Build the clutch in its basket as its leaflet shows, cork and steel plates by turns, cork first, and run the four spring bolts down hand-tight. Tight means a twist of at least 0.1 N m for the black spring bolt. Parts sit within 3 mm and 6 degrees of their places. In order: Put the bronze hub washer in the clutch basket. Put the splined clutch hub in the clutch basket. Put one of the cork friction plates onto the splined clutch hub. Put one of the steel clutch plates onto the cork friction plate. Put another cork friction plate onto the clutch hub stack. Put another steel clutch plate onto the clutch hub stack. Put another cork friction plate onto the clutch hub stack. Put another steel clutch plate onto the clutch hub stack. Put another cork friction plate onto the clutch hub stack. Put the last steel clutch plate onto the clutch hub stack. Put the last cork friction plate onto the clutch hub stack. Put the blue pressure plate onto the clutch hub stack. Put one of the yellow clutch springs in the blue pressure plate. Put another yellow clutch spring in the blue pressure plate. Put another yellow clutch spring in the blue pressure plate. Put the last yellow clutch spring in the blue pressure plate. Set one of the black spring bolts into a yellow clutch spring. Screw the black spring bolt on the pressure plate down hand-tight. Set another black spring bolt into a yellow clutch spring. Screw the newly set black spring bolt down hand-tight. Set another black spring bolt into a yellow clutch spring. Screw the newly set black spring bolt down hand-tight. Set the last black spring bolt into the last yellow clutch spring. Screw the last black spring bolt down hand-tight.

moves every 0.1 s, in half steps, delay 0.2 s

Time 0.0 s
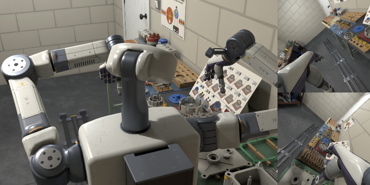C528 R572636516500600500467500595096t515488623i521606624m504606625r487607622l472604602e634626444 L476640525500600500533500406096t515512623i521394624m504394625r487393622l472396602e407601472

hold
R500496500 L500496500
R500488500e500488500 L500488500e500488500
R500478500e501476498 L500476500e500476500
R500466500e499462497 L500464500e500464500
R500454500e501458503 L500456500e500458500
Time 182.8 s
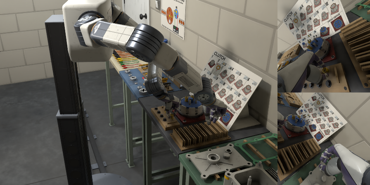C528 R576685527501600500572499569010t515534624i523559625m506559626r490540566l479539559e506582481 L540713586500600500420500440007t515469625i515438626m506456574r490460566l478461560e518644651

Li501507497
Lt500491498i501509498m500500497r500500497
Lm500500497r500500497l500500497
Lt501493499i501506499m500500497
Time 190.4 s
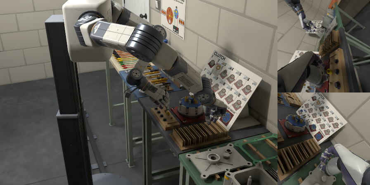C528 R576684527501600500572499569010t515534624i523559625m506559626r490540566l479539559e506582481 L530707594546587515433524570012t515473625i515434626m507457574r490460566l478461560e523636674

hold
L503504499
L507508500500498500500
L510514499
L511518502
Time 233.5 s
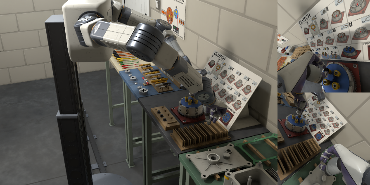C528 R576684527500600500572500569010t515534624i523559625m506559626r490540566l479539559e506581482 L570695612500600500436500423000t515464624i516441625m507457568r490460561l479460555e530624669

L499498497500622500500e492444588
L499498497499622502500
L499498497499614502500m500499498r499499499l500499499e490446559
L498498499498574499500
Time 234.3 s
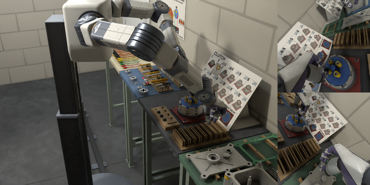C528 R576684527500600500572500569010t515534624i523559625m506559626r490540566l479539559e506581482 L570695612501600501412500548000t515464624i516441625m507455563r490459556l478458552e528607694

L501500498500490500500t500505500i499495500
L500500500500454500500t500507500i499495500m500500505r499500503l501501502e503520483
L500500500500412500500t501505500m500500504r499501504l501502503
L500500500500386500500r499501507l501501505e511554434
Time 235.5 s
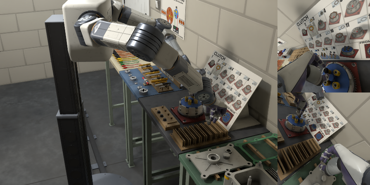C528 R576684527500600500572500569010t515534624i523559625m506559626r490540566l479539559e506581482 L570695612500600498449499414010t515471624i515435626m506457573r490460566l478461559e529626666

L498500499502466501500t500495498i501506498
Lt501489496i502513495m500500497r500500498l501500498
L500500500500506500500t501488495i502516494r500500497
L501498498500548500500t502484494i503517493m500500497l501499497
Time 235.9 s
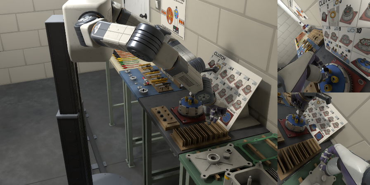C528 R576685527500600500572500569010t515534624i523559625m506559626r490540566l479539559e506581482 L570695612500600500502500400002t515465625i516440626m506457574r490460566l478461559e528630654

L501498498500590500500t501483494i503518493m500500497r500500497
L500498500498616499500t501483494m500500497r500500497l501500498e513468584
L500498500498622499500m500500497l500500498
L500498500500622500500t502483494i503519493m500500497r500500497l500500498e508452593
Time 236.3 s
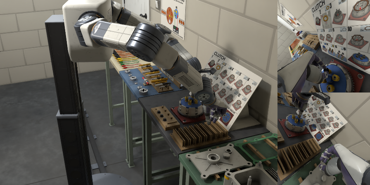C528 R576684527500600500572500569010t515534624i523559625m506559626r490540566l479539559e506581482 L570695612500600500473500404000t515464623i516442625m506456571r490460563l479460556e529629660

L498498499500622500500m500500497l500500498
L499498497500622500500m500500497r500499497l500499498e496446593
L498500499500622500500
L498500499500622500500m500500497r500499498l500499498e489444577
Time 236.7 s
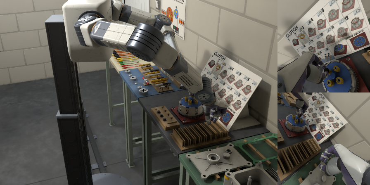C528 R576684528500600500572500569010t515534624i523559625m506559626r490540566l479539559e506581482 L570695612500600500416500446000t515464624i516442625m506456568r490460560l479460554e530620678

L497498498498614499500e492442560
L498498499497574501500
L499498497497532501500t502487495i503514494m500499499r500499499l500499499
L499498497t501496499i501505499m500500501r500499500l500499500
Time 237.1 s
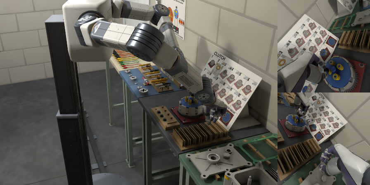C528 R576684528500600500572500569010t515534624i523559625m506559626r490540566l479539559e506581482 L570695612500600501407500535000t515464624i516442626m506456564r490459557l478459552e529609692

L498498499499498502500t500501500i500499500r500500501l500500501
Lt500503500i499497500r500501501l500501501
Lt500505500i499496499
L501502498500498500500t500507500i499494499m500501504r500500503l501502503
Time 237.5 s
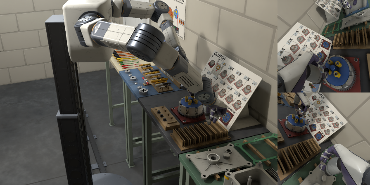C528 R576685527500600500572500569010t515534624i523559625m506559626r490540566l479539559e506581482 L570695612500600500413500548002t515465624i516440626m507456564r490458557l478458551e528607694

Lt500504501m500501505r500500504
Li500497500m500500504r500501503l501502503
L502500501500474500500m500500502r500500502l500500504
L500500500500432500500i500501500m500500502r500500502l500500504e502538473
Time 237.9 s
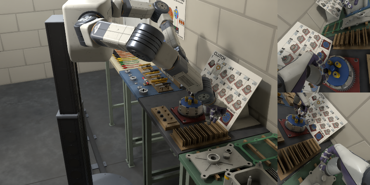C528 R576684527500600500572500569010t515534624i523559625m506559626r490540566l479539559e506581482 L570695611500600500412500547011t515471624i515435625m507457568r490459560l479461554e529607694

L498500499500396500500r500500502
L500500500500380500500m500500502r500500502e512554426
L500500500500376500500m500500502r500500502
L501500498503378499500m500500502r500500502l500500501e508550405
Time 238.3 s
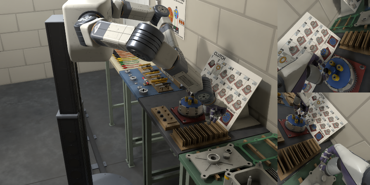C528 R576684528500600500572500569010t515534624i523559625m506559626r490540566l479539559e506581482 L570695612499600499401500511011t515471625i515434625m507457570r490460563l478461559e529613690

L500500500502378501500m499500502r500500502
L500500500502378501500m499500502e496544402
L497500501502378501500t500494499i500504500m500499502
L498500499502378501500
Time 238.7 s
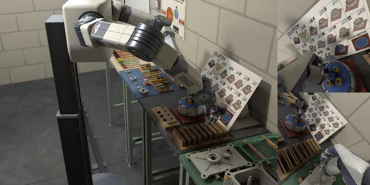C528 R576685527500600500572500569010t515534624i523559625m506559626r490540566l479539559e506581482 L570695612500600499425499434011t515471625i515434625m507457572r490460565l478461560e530624673

L498502499502402501500t500494500i500504500m500499501e492518428
L498502499502446501500i500504500
Lt500497500i500504500
L499500502500498500500t501500500i500501500
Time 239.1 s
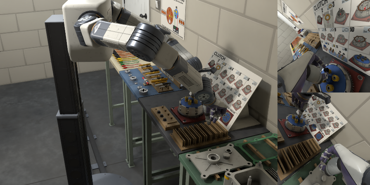C528 R576684527500600500572500569010t515534624i523559625m506559626r490540566l479539559e506581482 L570695612500600499494499400004t515466624i515438625m507456574r490460566l478461560e528630656

L500500500500526500500t501493497i501508497m500500498r500500499l501500499
L501500498500570500500t502485495i503514495m500500497r500500497l501500497
L501500498500604500500t501481493i503518493m500500497
L500498500500620500500m500500497r500500497l501500497e512464589
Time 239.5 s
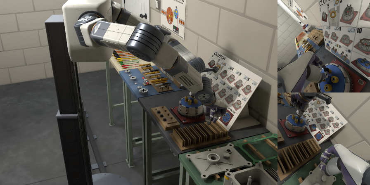C528 R576684527500600500572500569010t515534624i523559625m506559626r490540566l479539559e506581482 L570695612500600499497499400002t515465624i515440625m506456574r490460566l478461560e528630655

L500498500500622500500i503519493m500500497r500500497l501500497
L500498500500622500500m500500497e505450594
L501498498500622500500t502482493m500500497r499500497l500500498
L501498498498622499500t503482493i503518493m500500497r499500497l500500498e493444594
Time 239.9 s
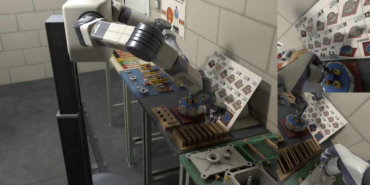C528 R576684527500600500572500569010t515534624i523559625m506559626r490540566l479539559e506581482 L570696612500600500429500430000t515463624i516440625m506456570r491460562l479461556e530624671

L499500497498622499500
L499500497498622499500m500500497r500499498l500499498e490440571
L499498497498598499500
L499498497497554501500
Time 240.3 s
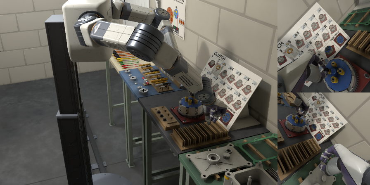C528 R576684527500600500572500569010t515534624i523559625m506559626r490540566l479539559e506581482 L570696612500600501400500505000t514463624i516441625m506456567r490460558l479461553e529614688

L499498497499516502500t501491497i501509497
Lt499500500i500500501m500500501r500501501l500501501
L499500497500496500500t500502500i500498500
L499500497t500504500i500496500
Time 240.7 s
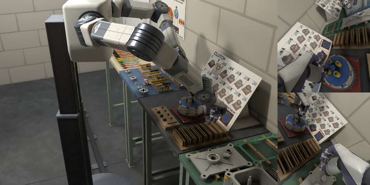C528 R576684527500600500572500569010t515534624i523559625m506559626r490540566l479539559e506581482 L570695612500600500413500549000t514463624i516441625m506456565r490459557l479460552e528607694

L501500498500474500500t501506500i500495499m500500502r500500502l500500502
L500500500499430502500t501506500i499495500m500500502r500500503l501501502e502538473
L500502500499394502500i499498500m500500502r500501503l500499504
L501500498500380500500m500500502r500500502l500500503e510558425
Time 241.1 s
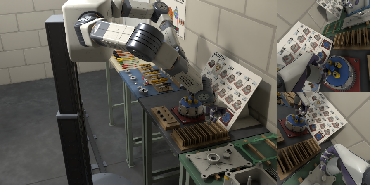C528 R576684527500600500572500569010t515534624i523559625m506559626r490540566l479539559e506581482 L570695612500600500410500543006t514468624i516437625m507456566r490460559l478461553e528608694

L501500498501378498500m500500502r500500502l500500503
L498500499503378499500m500500502r500500502e508548405
L497502501502376501500m500500502r500500502l501500502
L500500500502378501500m500500502r500500502e497542403
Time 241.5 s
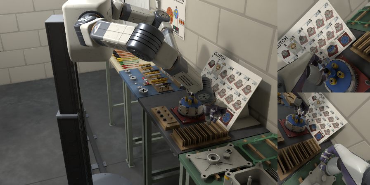C528 R576684527500600500572500569010t515534624i523559625m506559626r490540566l479539559e506581482 L570695611500600499405500470011t514472624i515434625m507456569r490461562l478461557e529619682

L500502500502376501500t501496500i501505500m500500505r500499503
L500500500502378501500
L497502501502402501500i500505500e489520428
L497502501502444501500t500497500i500501500
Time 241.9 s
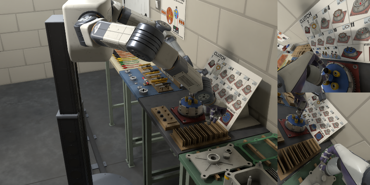C528 R576685527500600500572500569010t515534624i523559625m506559626r490540566l479539559e506581482 L570695611500600499448499414011t514472624i515435625m507456571r490461564l479461559e529628663

Lt500497501
hold
L500498500500522500500t500498500i500501500
L501498498500560500500t500495498i501508498m500500499r500500499
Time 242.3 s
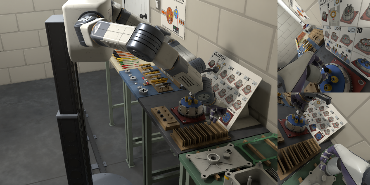C528 R576685527500600500572500569010t515534624i523559625m506559626r490540566l479539559e506581482 L570696612500600500502500400004t515467624i515438626m507456575r490460566l479461559e527631654

L500500500500590500500t501488495i502515495m500500497r500500497l500500498e511480564
L500500500500602500500t502481493i504522492
L500500500500604500500m500500497r500500497l501500497
L500500500498604499500m500500497r500500497e506464580
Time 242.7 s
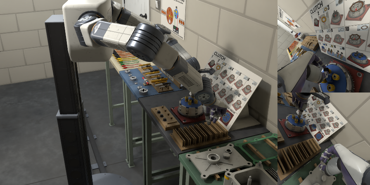C528 R576685527500600500572500569010t515534624i523559625m506559626r490540566l479539559e506581482 L570696611500600500469500405001t516464624i516440625m507456574r490460565l479461559e528629660

L499500497498604499500t502482493m500500497l501499498
L499500497500602500500t503482493m500500497r500500497l500500498e500454579
L499500497500596500500m500500497l500500498
L499500497500584500500t504482493m500500497r500500497l500500498
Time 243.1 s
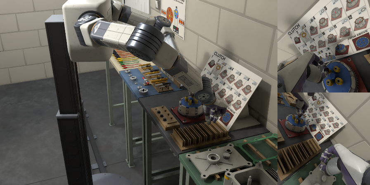C528 R576684528500600500572500569010t515534624i523559625m506559626r490540566l479539559e506581482 L570696612500600500414500448000t514463624i518441626m507456570r491460562l479461556e530622676

L499500497499568502500e495466548
L499498497497554501500t504482493m500500497r499499498l500499498
L499500497497538501500
L499500497498520499500
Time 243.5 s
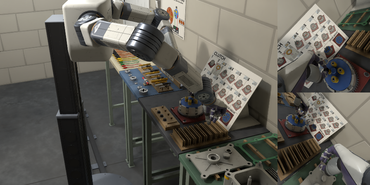C528 R576684528500600500572500569010t515534624i523559625m506559626r490540566l479539559e506581482 L570696612500600501400500504000t514463624i518441626m507456566r491460559l479460553e529615688

L498500496500506500500t502491497i500510497
L499500495500498500500t499500500i500501500m500500501r501501501l500500501
L500500496t499502500i500498500
Lt500504500i501496500
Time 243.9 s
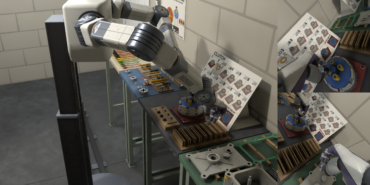C528 R576684528500600500572500569010t515534624i523559625m506559626r490540566l479539559e506581482 L570696612501600500402500522000t515463624i518441626m507456564r490459558l479460552e528613692

Lt501506500i500495499m500500503r500500502l500500501
Lt501506500i499495499m500501506l500501504
Li498498500m500500506r499499504
Lm499500506r499500504l500501504
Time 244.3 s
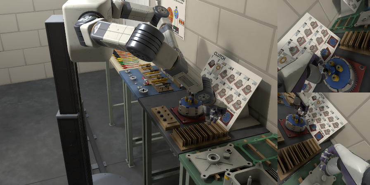C528 R576685527500600500572500569010t515534624i523559625m506559626r490540566l479539559e506581482 L570695611500600500402500521006t515468624i518437626m507456565r491460559l478460553e528613691

Lr500500504l501501503
Li499500500r500500502l500500502
L501500503m500500501r500500502l501500501
Ll500500501
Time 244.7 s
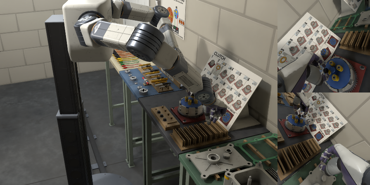C528 R576684527500600500572500569010t515534624i523559625m506559626r490540566l479539559e506581482 L570695611500600500402500520011t515472624i516434626m506456573r490460564l478461558e528613691

Lm500500501
L500500500
hold
L500500500500494500500
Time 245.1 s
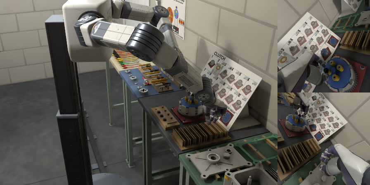C528 R576684527500600500572500569010t515534624i523559625m506559626r490540566l479539559e506581482 L570696612500600500402500520011t515472624i515434626m506457574r490460565l478461560e528613691

L500500500500460500500e505516475
L500500500499422502500
L499502497499400502500e511544427
L499502497500392500500t500496501i500506500
L499500497502392501500e506542413
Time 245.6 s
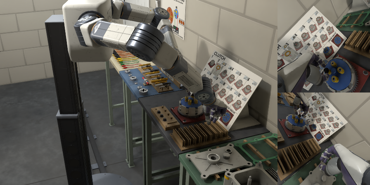C528 R576684527500600500572500569010t515534624i523559625m506559626r490540566l479539559e506581482 L570695612500600499400500496011t515472624i515434626m506456574r490460566l478461560e529616687

L498500499502400501500t500496500i501507499
L500500500502432501500t500494500i501507500
L499502502502468501500t500494500i500501500
hold
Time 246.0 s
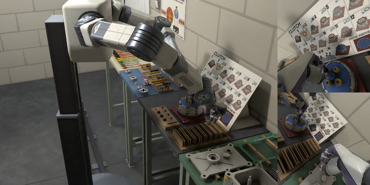C528 R576684527500600500572500569010t515534624i523559625m506559626r490540566l479539559e506581482 L570695612500600499427499432006t515468625i515439626m506456574r490460566l478461560e530624672

Lt500494498i501510497
Lt502482492i504523491m500500497r500499498l501499498
L500502500501504498500t503470485i507534483r500500497
L500502500500526500500t504467483i507535481m500500497l501500497
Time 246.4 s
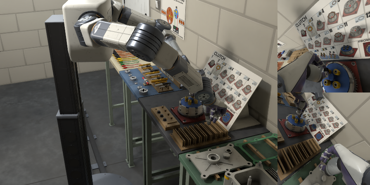C528 R576684527500600500572500569010t515534624i523559625m506559626r490540566l479539559e506581482 L570696612500600499437499422001t515465625i515440626m506456574r490460566l478461560e529626669

L498500499500548500500m500500497r500500497l500500497
L500500500500562500500m500500497r500500497e504470549
L500500500500562500500m500500497r500500497l500500498
L500500500500560500500t501468484m500500497r500500497l501499498
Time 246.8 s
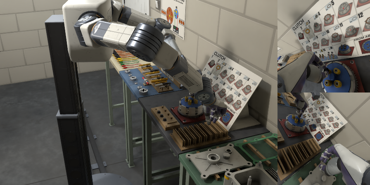C528 R576684527500600500572500569010t515534624i523559625m506559626r490540566l479539559e506581482 L570696612500600500426500433000t517464624i516442626m506456571r490460562l479461557e529625672

L501500498500556500500
L499500497497554501500m500500497r500499498l500499498
L499500497497552501500e497472540
L499500497498550499500t499468484m500500497r500499498l500500498
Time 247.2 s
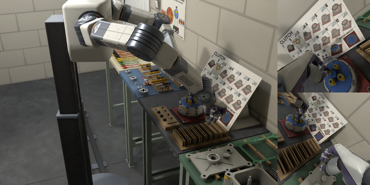C528 R576684527500600500572500569010t515534624i523559625m506559626r490540566l479539559e506581482 L570696612500600501405500468000t519464624i516442626m506456567r490460559l479460554e529620681

L499500497500546500500
L499500497500544500500
L499500497500538500500t498468484i507535481m500499498r499499499l500499499
L499500497500526500500
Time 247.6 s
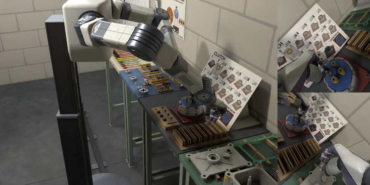C528 R576684528500600500572500569010t515534624i523559625m506559626r490540566l479539559e506581482 L570696612501600500400501501000t519463624i516442626m506456564r490459557l479459552e529615688

Lt498475489i505527487m500500499
L499500497499502502500t498491497i502510497m500501501r501500500l500501500
L499500497499498502500t499501500i500499500
Lt499503500i500497500
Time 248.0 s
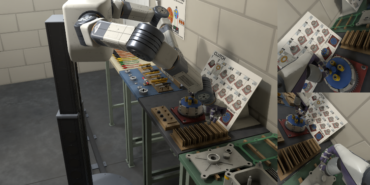C528 R576684528500600500572500569010t515534624i523559625m506559626r490540566l479539559e506581482 L570696612501600501402501520000t520464624i516442626m506455563r490458556l478458551e528613691

Lt499505500i499496500r500501500
Lt497508500i499494499m500500502r500502503l500500502
Lt497506500i499494499m500501507r499501506l501501505
Lt497503500i500497499l501501504
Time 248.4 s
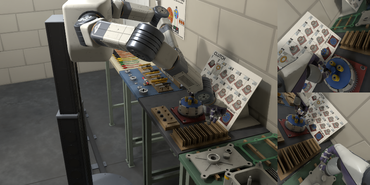C528 R576685527500600500572500569010t515534624i523559625m506559626r490540566l479539559e506581482 L570696612500600500402500519004t519467624i516439626m506456564r491459556l478460551e528613691

Lt498500500m500500504r500500503l501502503
L500498500i500501500m500500502r500500502l500500504
L497484501t499500500m500500502r500500502
L489468498500496500500e504480505
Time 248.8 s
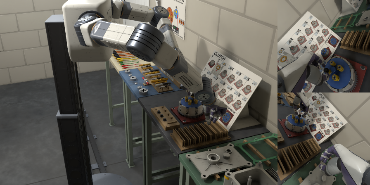C528 R576684527500600500572500569010t515534624i523559625m506559626r490540566l479539559e506581482 L570696612500600500402500519012t516472624i515434625m506457570r490460562l479461556e528613691

L461462491500488500500m500500502r500500502e504486500
L430472484500478500500m500500502r500500502e504502489
L407500477500470500500r500500502
L396526475500464500500m500499502
